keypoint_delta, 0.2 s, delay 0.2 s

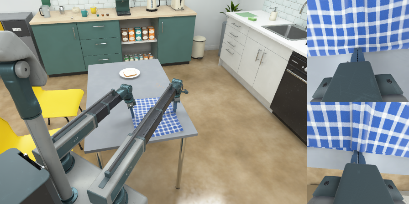R 164 1019 1269, 0 100 -1, -23 1 97, 2. L -147 1016 1205, 14 99 2, 21 -1 -98, 1. Camera 1763, 0 59 80, 100 0 0

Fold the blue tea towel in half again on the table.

R500495500499501504501500495 L500496499500499496498499505
